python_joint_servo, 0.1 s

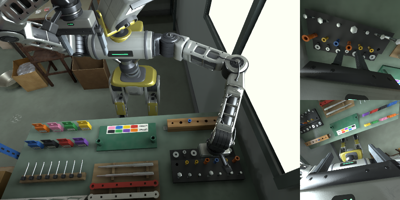R joints 138 19 -77 87 -41 115 -95, 275 -51 545, 0 0 -100, 0 -100 0, 110. L joints 92 63 -109 84 93 -73 26, 467 403 107, 0 0 -100, 11 -99 0, 33. Torso joints 448. Base. Camera 715 207 881, -58 -9 -81, -7 100 -6
right.servo_j([2.402, 0.340, -1.338, 1.525, -0.723, 2.011, -1.656])
right.gripper.move(0.110)
left.servo_j([1.601, 1.099, -1.904, 1.459, 1.619, -1.271, 0.460])
left.gripper.move(0.033)
torso.move(0.448)
base.move(0.000, 0.000, 0.000)

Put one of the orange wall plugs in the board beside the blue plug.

right.servo_j([2.405, 0.340, -1.342, 1.524, -0.721, 2.010, -1.658])
left.servo_j([1.526, 1.110, -1.795, 1.461, 1.578, -1.308, 0.462])
